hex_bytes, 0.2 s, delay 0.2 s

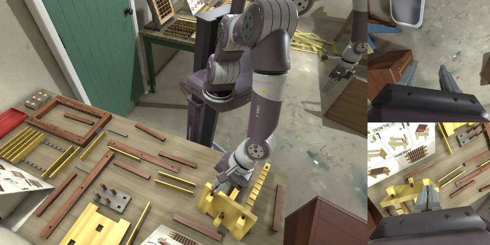R 121 601 253, -35 93 -10, -73 -21 65, 7. L 720 573 743, 0 100 0, 75 0 66, 54. Base. Camera 845, 1 75 66, 100 -2 0

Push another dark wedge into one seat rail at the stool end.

7F77F580D800800800FF08008008008008008006C8800800800
